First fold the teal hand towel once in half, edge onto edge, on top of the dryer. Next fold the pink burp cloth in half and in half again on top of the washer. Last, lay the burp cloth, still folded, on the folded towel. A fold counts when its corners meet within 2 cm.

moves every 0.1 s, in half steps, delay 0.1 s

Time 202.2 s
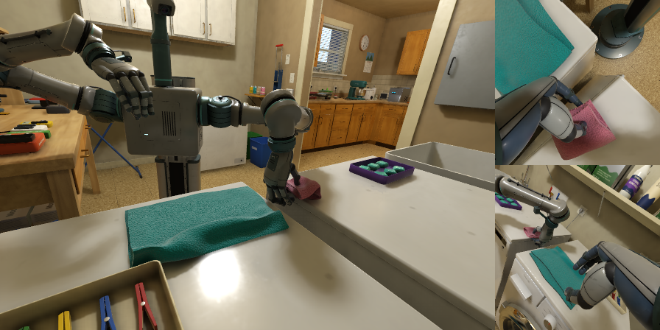C520 R441521383528596494578474443037t515522622i521573623m504573623r487574620l472575608e324500416 L536566387565568534560427532036t511473622i522438622m504407624r487430621l472418606e550531453

Li499510497r500502499l500499500
L500502500i499510496
hold
hold
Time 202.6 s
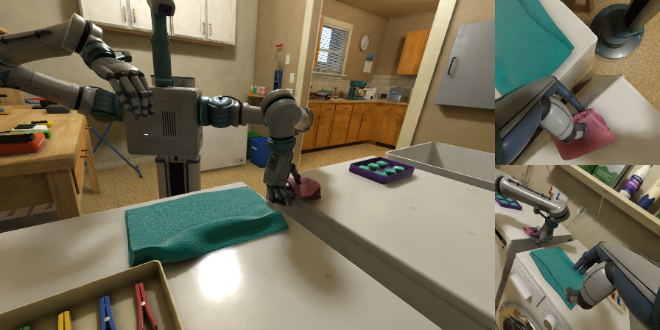C520 R441521383528596494578474443037t515522622i521573623m504573623r487574620l472575608e324500416 L536566387565568534560427532034t510476622i521448619m504407624r487434620l472419607e550531453

hold
Lm500504499
Lm500516499
Lm499509502
Lm499511501
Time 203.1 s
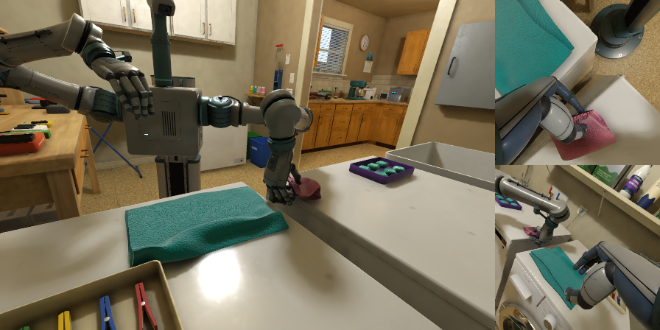C520 R441521383528596494578474443037t515522622i521573623m504573623r487574620l472575608e324500416 L536566387565568534560427532029t510477622i521450618m504416623r487434620l472419606e550531453

Lm500511500
Lm500513499
Lm501513498
Lm501512498
